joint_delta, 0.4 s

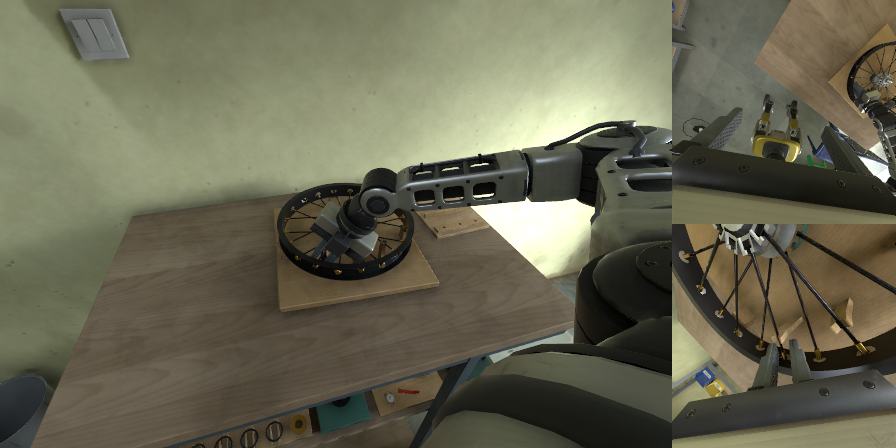R joints 67 76 -88 112 74 -43 98, 452 -299 77, 42 27 -86, -74 -44 -50, 17. L joints 135 12 -91 64 -52 115 -119, 400 47 510, 0 0 -100, 0 -100 0, 110. Torso joints 485. Base. Head -39 39. Camera 106 -55 510, 60 -49 -63, -63 -77 0

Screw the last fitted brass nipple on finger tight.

R630266451272643078536496 L503496501491500505497500 T496 B500500500 E501500
